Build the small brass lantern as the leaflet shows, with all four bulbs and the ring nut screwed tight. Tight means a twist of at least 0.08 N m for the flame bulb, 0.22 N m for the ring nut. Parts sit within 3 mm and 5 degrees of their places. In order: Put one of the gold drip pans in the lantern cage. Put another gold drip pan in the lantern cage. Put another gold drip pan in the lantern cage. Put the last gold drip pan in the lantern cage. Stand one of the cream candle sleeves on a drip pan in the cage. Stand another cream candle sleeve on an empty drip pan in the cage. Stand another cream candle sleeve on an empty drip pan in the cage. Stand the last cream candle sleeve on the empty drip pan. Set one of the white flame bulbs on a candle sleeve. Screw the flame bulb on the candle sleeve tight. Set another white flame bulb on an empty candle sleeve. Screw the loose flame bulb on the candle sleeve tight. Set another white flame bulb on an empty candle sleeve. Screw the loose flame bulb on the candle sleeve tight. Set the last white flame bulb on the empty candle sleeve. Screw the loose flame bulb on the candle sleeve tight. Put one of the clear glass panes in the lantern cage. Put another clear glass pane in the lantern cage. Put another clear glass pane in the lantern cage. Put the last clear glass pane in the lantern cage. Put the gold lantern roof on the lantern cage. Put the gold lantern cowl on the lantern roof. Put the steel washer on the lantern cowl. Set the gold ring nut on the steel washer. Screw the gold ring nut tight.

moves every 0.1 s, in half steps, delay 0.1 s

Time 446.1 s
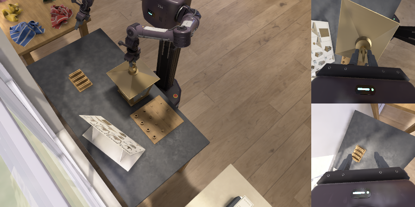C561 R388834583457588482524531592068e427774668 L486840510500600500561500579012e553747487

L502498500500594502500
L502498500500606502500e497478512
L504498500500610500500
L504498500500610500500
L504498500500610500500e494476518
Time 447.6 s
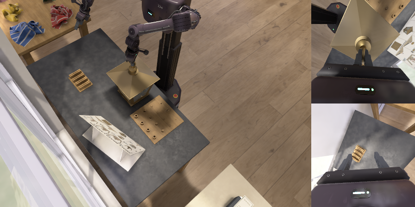C561 R388834583457588482524531592068e427774668 L486840510500600500455500411007e551730499

L506498499500518500540e499508494
L504498500500506502540
L502500500500502502532
L502500500500500500500
hold
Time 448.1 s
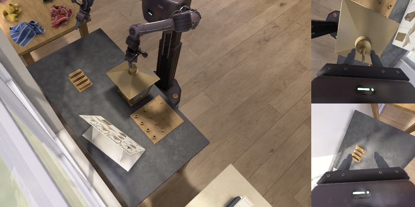C561 R389834582457588482524531592068e427774668 L486840510499600500443500418048e551731498

hold
hold
hold
hold
hold
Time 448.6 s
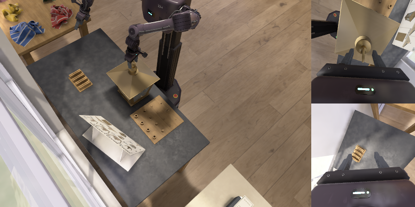C561 R388834583457588482524531592068e427774668 L486840510500600500444500417057e551731498

hold
L506498501
hold
hold
hold
L504500498500464500500
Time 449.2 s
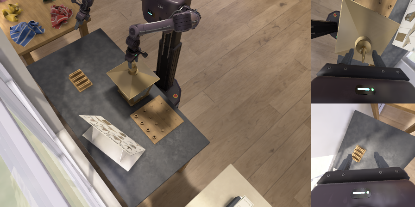C561 R388834583457588482524531592068e427774668 L486840510500600500444500417057e551731498

L502500500500426500500
L502500502500406500500
L504500500500396500500
L504498500500392500500e500522484
L502498502500390500500
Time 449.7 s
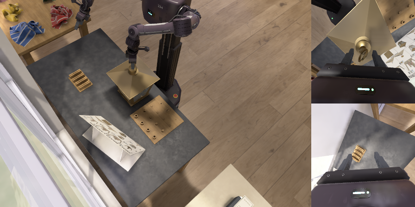C561 R388834582457588482524531592068e427774668 L486841510500600500519500402057e552737493

L502498502500390502500
L504500500500390500500e499524486
L504500500500390500500
L502500500500390500500
L502500500500390500500e497522490
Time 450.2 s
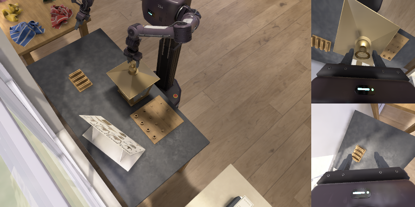C561 R388834583457588482524531592068e427774668 L486840510500600500595500469057e553744489

L504498500500390500500
L504498500500390500500
L502500500500394500460e496502500
L502500500500412500460e495490506
L504498500500438500460
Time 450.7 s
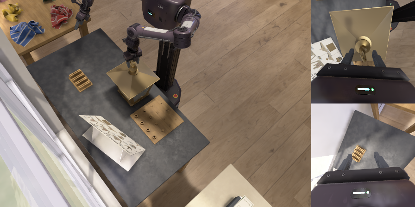C561 R388834582457588482524531592068e427774668 L486841510500600500575500566057e553746487

L504498500500462500460
L504498500500488500461
L504500500500530502500
L504500500500568502500e497484508
L504500500500592500500
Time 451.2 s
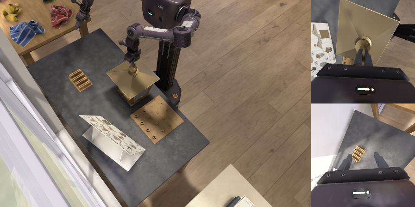C561 R388834583457588482524531592068e427774668 L486840510500600500571500570007e553746488

L504500500500604500500
L504500500500610500500e495478514
L506500501500612500500
L506500501500610500500
L506500501500610500500e494476518
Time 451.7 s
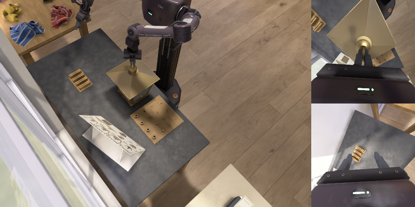C561 R388834583457588482524531592068e427774668 L486840510500600500597500476007e552740491

L506500501500610502500
L508500501500610502500
L508500501500612500500e492474519
L508500501500610502500e490472523
L508500501500610502500
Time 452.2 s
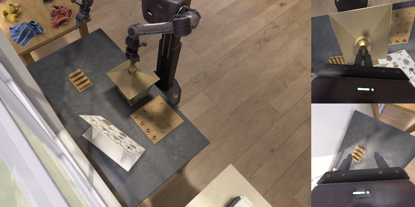C561 R388834583457588482524531592068e427774668 L486841510500600500526500403007e551732497

L508500499500606502500e495494508
L508500499500588502500e498502500
L508500499500562502540e498500504
L508500499500538502540e498498504
L508500499500512500540
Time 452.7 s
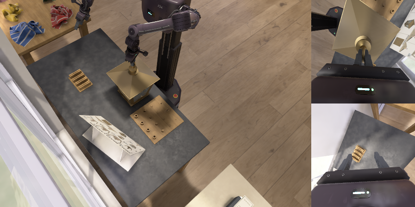C561 R388834583457588482524531592068e427774668 L486841510500600500448500415007e551730499

L508500499500470500540
L504498500500432502539
L502498500500408502500
L500500502500396502500
L500498502500390500500e500524484
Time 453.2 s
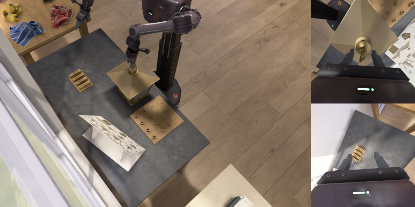C561 R389834582457588482524531592068e427774668 L487841510500600500498500400057e552735494

L502498502500390500500
L504500500500390500500
L504500500500390500500e499522486
L504498500500390500500
L502498500500390500500
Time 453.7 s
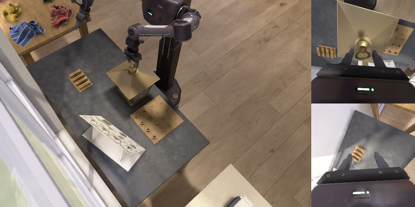C561 R388834583457588482524531592068e427774668 L486841510500600500586500449057e553741490

L502500500500390500500e497522488
L502500500500390500500
L504498500500390500500
L504498500500394500460e497518494
L504500500500414500460e496494504
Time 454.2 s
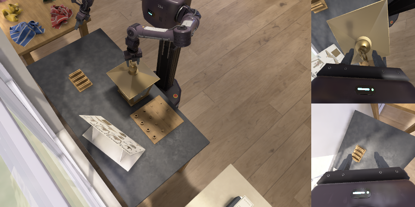C561 R388834583457588482524531592068e427774668 L486841510500600500586500551057e553747487

L504500500500438500460
L502498500500462500500
L502498500500480500460
L504498500500492502470
L504500500e498496504
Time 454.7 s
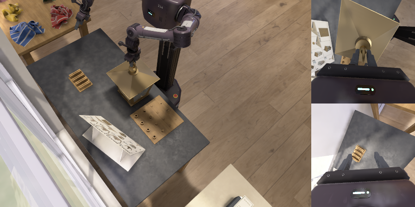C561 R388834583457588482524531592068e427774668 L486840510500600500556500583009e553747487

hold
hold
L504500498500536500500
L504500500500574500500
L504500500500594500500e495480512
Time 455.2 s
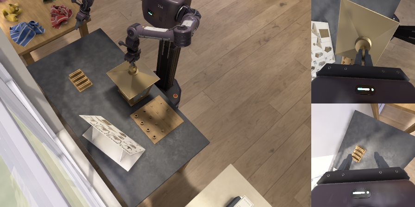C561 R388834583457588482524531592068e427774668 L486840510500600500571500570007e553745488

L504500500500606500500
L504500500500610500500
L506500501500610502500e494476516
L506500501500610502500
L506500501500610502500
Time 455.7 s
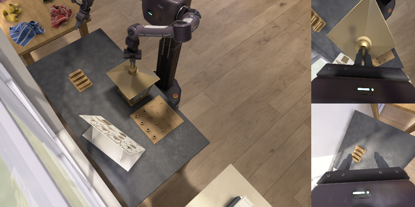C561 R388834583457588482524531592068e427774668 L486841510500600500597500476007e552738492

L506500501500612502500
L506500501500612502500e492474521
L508500501500610502500
L508500501500610502500
L508500499500610502500e495490512
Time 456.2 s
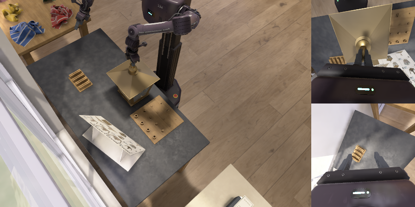C561 R388834583457588482524531592068e427774668 L486841510500600500526500403007e551732497

L508500499500606502500e495496506
L508500499500588502500e496498504
L508500499500564502540e499508494
L508500499500538502540e501512490
L508500499500512502540
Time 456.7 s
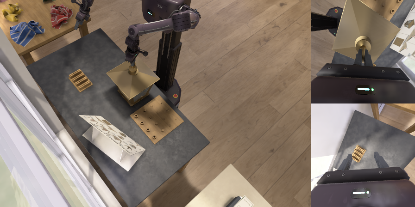C561 R388834583457588482524531592068e427774668 L486841510500600500448500415007e551732497

L508500499500470502540
L506500501500432502540
L502498500502408502532
L500498502502394500500
L500500502500390500500e497524486
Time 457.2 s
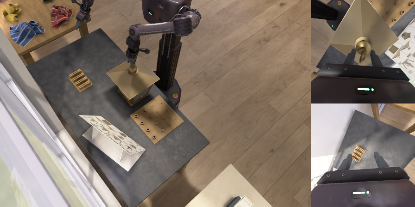C561 R389834582457588482524531592068e427774668 L487841510499600500498500400057e552737493

L502500502500390500500
L504498502500390500500
L504498500500390500500e497522488
L504500498500390500500
L502500500500390500500
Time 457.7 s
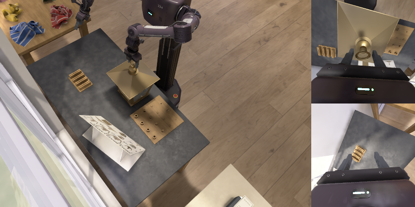C561 R388834583457588482524531592068e427774668 L486841510500600500586500450057e553743489

L502500500500390500500e497520492
L502498500500390500500
L502498500500390500500e496512496
L504500500500392500460e496500502
L504498500500412500460
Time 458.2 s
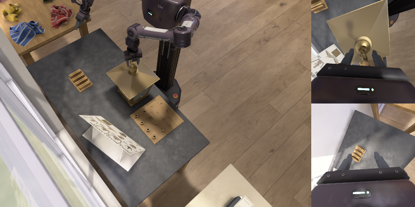C561 R388834583457588482524531592068e427774668 L486841510500600500586500551057e553747487

L504498500500438500460
L504500500500464500500
L504500500500488500460
L502498500500530500466
L504498500500570500500e497482508
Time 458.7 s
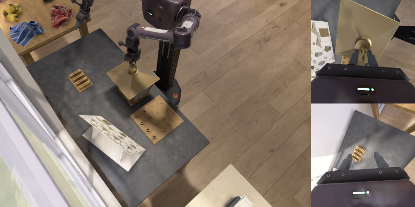C561 R388834582457588482524531592068e427774668 L486841510500600500561500579013e553748487

L504500500500596502500
L504500500500610500500
L504500502500614500500e495476514
L506500503500614500500
L506500503500614500500
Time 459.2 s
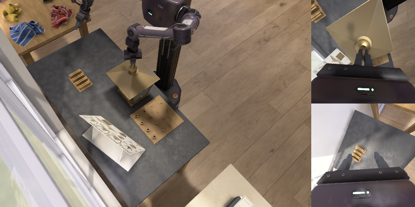C561 R388834582457588482524531592068e427774668 L486841510500600500600500494007e552742490

L506500503500614500500e494474518
L508500503500614500500
L508500501500614500500
L508500501500614500500e494476520
L508500501500612500500e492474523
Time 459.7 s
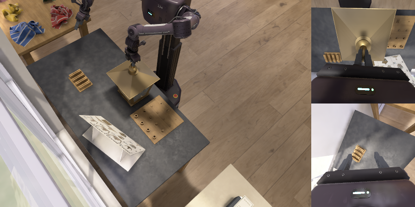C561 R388834583457588482524531592068e427774668 L486841510500600500539500408007e552734495

L508500501500608500500e492476521
L508500499500602500500e495488510
L508498499500588500500e498500500
L508498499500572500500
L508498497500558500500
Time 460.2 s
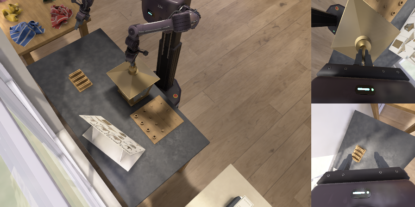C561 R388834583457588482524531592068e427774668 L486841510500600500449500414007e551731498

L508498497500548500500e499508494
L508498497500538500500e501512490
L508498497500526500500
L508498497500514500500
hold
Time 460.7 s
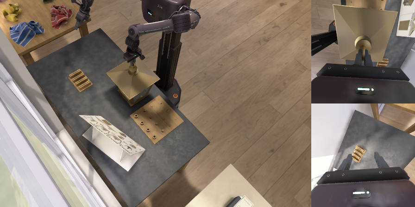C561 R388834583457588482524531592068e427774667 L486841510500600500422500438007e551732497

hold
L504498500500500500500
hold
hold
hold
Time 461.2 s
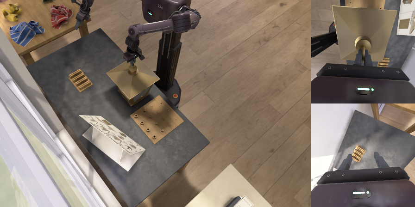C561 R389834582457588482524531592068e427774667 L486841510500600500422500438007e551732498

L504498500
hold
hold
hold
L504498500500500500529
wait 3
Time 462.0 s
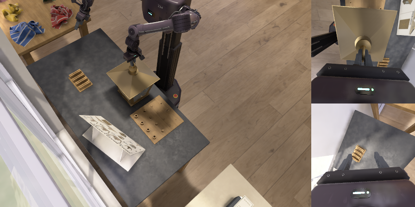C561 R388834583457588482524531592068e427774668 L486841510500600500422500438018e551732498

hold
L502500502
hold
L504486498500502500500
L508466497
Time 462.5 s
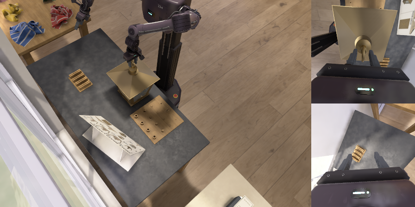C561 R388834583457588482524531592068e427774668 L486840510500600500421500438036e551731498

L510450497500502502500
L508444499
L509444493
L512448479498500502500
L520460456494502503500
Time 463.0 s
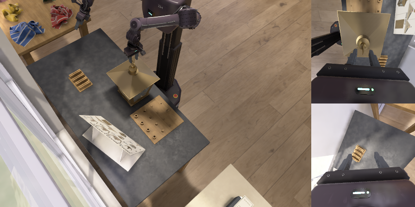C561 R388834583457588482524531592068e427774668 L487825508499600499421498439036e559725500

L533474431491502507500e547500489
L540490418491500507500e556526463
L543502414493500507500e555548451
L543512414493500507500e550548461
L540514418491498505500e545536474
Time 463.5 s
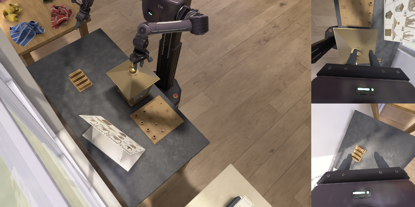C561 R389834582457588482524531592068e427774668 L497824485492599492421489440036e575732492

L535512431491498505500e536534478
L530508445494498503500e532528483
L524506460496500502500
L517502474498500502500
L509498487498500502500
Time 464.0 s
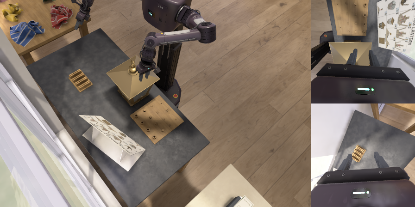C561 R389834583457588482524531592068e427774668 L504826471489599488422483440036e584739489

hold
hold
hold
hold
hold
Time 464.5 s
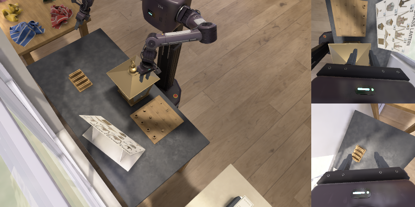C561 R388834583457588482524531592068e427774668 L504826471488598487422483440036e584739489

hold
hold
hold
hold
hold
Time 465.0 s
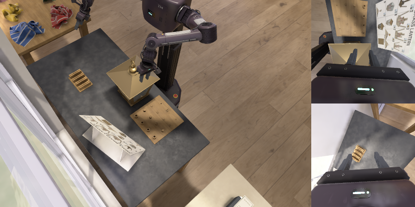C561 R388834582457588482524531592068e427774668 L504826471488598487422483440036e584739489

hold
hold
hold
hold
hold
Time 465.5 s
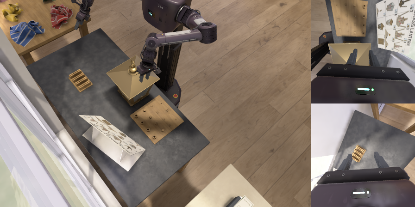C561 R388834582457588482524531592068e427774668 L504826471488598487422483440036e584738489

done
